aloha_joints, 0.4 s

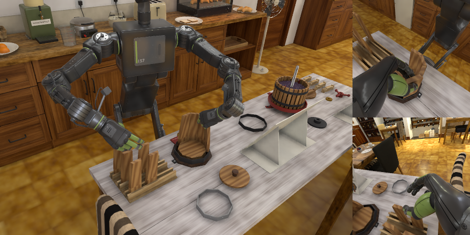R joints 66 51 -57 71 112 -60 8, 589 -229 1051, -20 68 -71, 97 26 -3, 34, tips 15 23 124, 23 71 126, 6 71 125, -10 40 66, -21 39 60. L joints 75 22 -83 53 114 -110 -61, 439 166 947, -54 38 -75, 38 90 19, 8, tips 15 -35 125, 21 -58 122, 4 -57 120, -10 -40 66, -21 -39 60. Torso joints 467. Base. Camera 1362 -444 1679, -75 36 -55, 41 91 4
[1.308, 0.377, -1.452, 0.919, 1.981, -1.918, -1.060, 0.08, 0.015, -0.035, 0.125, 0.021, -0.058, 0.122, 0.004, -0.057, 0.120, -0.010, -0.040, 0.066, -0.021, -0.039, 0.060, 1.154, 0.886, -0.994, 1.246, 1.953, -1.048, 0.135, 0.35, 0.015, 0.023, 0.124, 0.023, 0.071, 0.126, 0.006, 0.071, 0.125, -0.010, 0.040, 0.066, -0.021, 0.039, 0.060, 0.467, 0.000, 0.000, 0.000]

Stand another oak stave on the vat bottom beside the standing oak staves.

[1.293, 0.370, -1.454, 0.908, 1.970, -1.906, -1.074, 0.00, 0.016, -0.049, 0.121, 0.021, -0.052, 0.120, 0.004, -0.052, 0.118, -0.010, -0.040, 0.067, -0.021, -0.039, 0.060, 1.154, 0.886, -0.994, 1.246, 1.953, -1.048, 0.135, 0.35, 0.015, 0.023, 0.124, 0.024, 0.070, 0.126, 0.006, 0.071, 0.125, -0.010, 0.040, 0.067, -0.021, 0.039, 0.059, 0.467, 0.000, 0.000, 0.000]
